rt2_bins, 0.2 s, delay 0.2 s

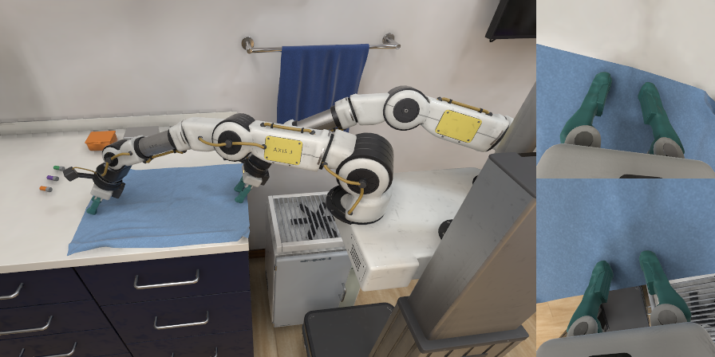R 259 432 917, 0 47 -88, 100 0 0, 30. L 259 831 917, 0 58 -81, 100 1 0, 30. Camera -406 436 1523, 76 -10 -64, -12 -99 1

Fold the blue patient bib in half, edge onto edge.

0 128 128 128 129 127 128 184 128 128 128 127 128 128 183
